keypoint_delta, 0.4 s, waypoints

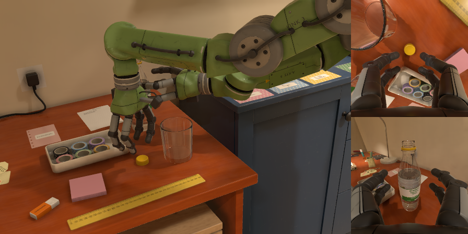R -95 408 1029, -94 11 33, 34 0 94, 92, tips 18 -54 147, 18 54 146, -18 54 146, -18 -54 146. L -129 492 862, 0 100 0, -54 0 -84, 42, tips 18 29 146, 18 -29 147, -18 -29 147, -18 29 147. Camera 546, -3 44 90, 100 6 0

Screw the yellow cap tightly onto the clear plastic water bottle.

R472503510498500496501500505t500500500i500500500m500500500r500500500 L500540501496499496502500502t500500500i500500500m500500500r500500500
